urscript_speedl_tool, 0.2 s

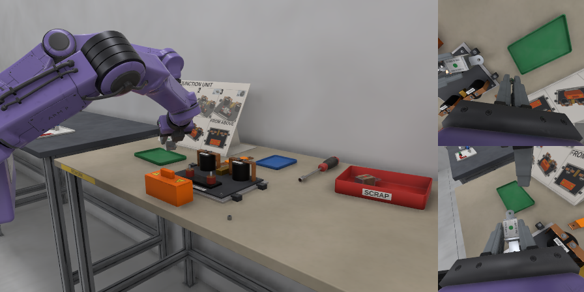R -163 256 1101, -32 58 75, 92 0 40, 31. L -164 234 1228, 0 100 0, -4 0 100, 9. Base. Camera 381, -1 25 97, 100 2 0

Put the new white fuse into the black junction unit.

speedl(in_tool([-0.092, 0.059, -0.128, 0.36, -0.01, -0.26]), a=5) # right
rq_move(197) # right
speedl(in_tool([0.000, 0.000, 0.000, 0.00, 0.00, 0.00]), a=5) # left
rq_move(255) # left
set_base([0.000, 0.000, 0.00])
